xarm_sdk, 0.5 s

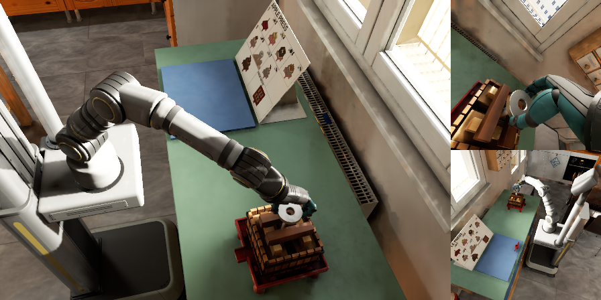R 532 -313 254, 0 0 -100, 98 -22 0, 51, tips 13 7 105, 18 71 106, 4 71 105. Base. Camera 289 -677 987, 14 61 -78, 98 -22 1
arm.set_servo_cartesian([532.2, -313.3, 253.9, -180.0, 0.0, 77.5])
arm.set_gripper_position(540)
arm.move_thumb(12.7, 7.3, 104.8)
arm.move_index(17.7, 71.1, 105.7)
arm.move_middle(3.5, 71.2, 105.3)
base.move(0.0, 0.0, 0.0)

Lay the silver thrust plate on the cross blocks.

arm.set_servo_cartesian([531.1, -311.3, 249.1, -180.0, 0.0, 77.5])
arm.set_gripper_position(382)
arm.move_thumb(13.6, 20.0, 103.8)
arm.move_index(17.7, 61.9, 104.6)
arm.move_middle(3.1, 66.5, 104.1)
base.move(0.0, -0.1, 0.0)
